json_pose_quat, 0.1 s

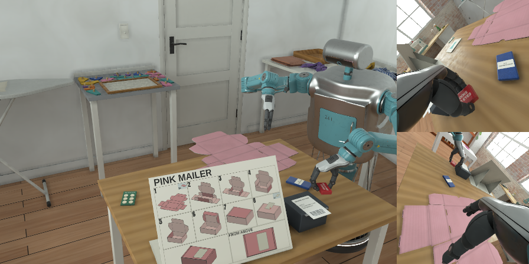R 489 -189 138, 0 0 -100, 82 58 0, 96, tips 15 -12 123, 21 106 124, 4 106 125. L 706 242 77, 0 0 -100, -80 61 0, 35, tips 15 -20 124, 21 -71 125, 4 -71 125. Base. Camera 1826 772 801, -62 -68 -41, -74 67 1
{"right": {"position": [0.489, -0.189, 0.138], "rotation": [0.002, -0.461, -0.888, -0.002], "gripper": 0.096, "thumb": [0.015, -0.012, 0.123], "index": [0.021, 0.106, 0.124], "middle": [0.004, 0.106, 0.125]}, "left": {"position": [0.706, 0.242, 0.077], "rotation": [0.000, -0.444, 0.896, -0.001], "gripper": 0.035, "thumb": [0.015, -0.020, 0.124], "index": [0.021, -0.071, 0.125], "middle": [0.004, -0.071, 0.125]}, "base": [0.000, 0.000, 0.000]}

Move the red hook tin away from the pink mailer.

{"right": {"rotation": [0.001, -0.461, -0.888, -0.001]}, "left": {"position": [0.698, 0.296, 0.076], "rotation": [0.001, -0.459, 0.888, -0.001], "gripper": 0.020, "thumb": [0.015, -0.032, 0.122], "index": [0.021, -0.063, 0.123], "middle": [0.004, -0.067, 0.124]}}
